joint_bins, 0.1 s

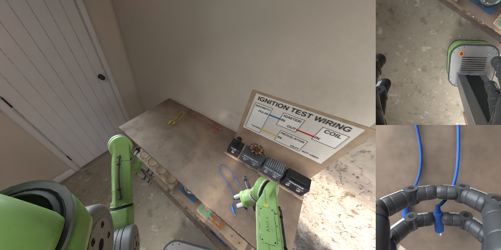R joints 6 -56 84 64 152 102 -149, 390 -216 32, 13 5 -99, 35 -94 0, 0, tips 18 -6 130, 18 4 130, -18 10 129, -18 -11 129. L joints 26 -41 80 74 62 -150 126, 366 335 137, 0 0 -100, 0 -100 0, 126, tips 18 74 147, 18 -74 147, -18 -74 147, -18 74 147. Torso joints 798. Base. Head 12 44. Camera 112 17 800, 71 15 -69, 20 -98 0

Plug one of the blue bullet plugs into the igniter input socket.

128 128 128 128 128 128 128 0 128 128 128 128 128 128 128 128 128 128 128 128 128 128 128 128 128 128 128 255 128 128 128 128 128 128 128 128 128 128 128 128 128 128 128 128 128 128
